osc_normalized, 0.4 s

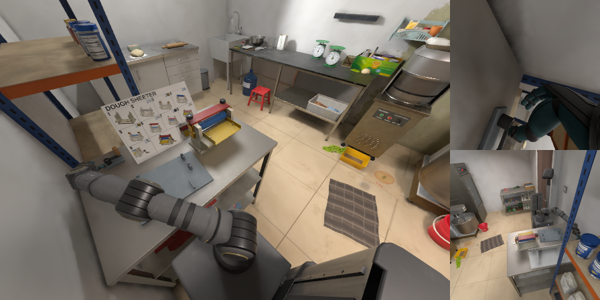R 713 238 59, 57 -56 -60, 72 69 3, 44, tips 13 11 104, 18 67 106, 4 68 105. Base. Head -43 47. Camera -2 105 611, 50 -47 -72, -69 -73 0

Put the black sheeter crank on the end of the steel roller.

[0.123, -0.126, -0.125, 0.000, 0.000, 0.000, -0.09, 0.000, 0.000, 0.000, 0.000, 0.000, 0.000, 0.000, 0.000, 0.000, 0.000, 0.000, 0.000, 0.000, 0.000]
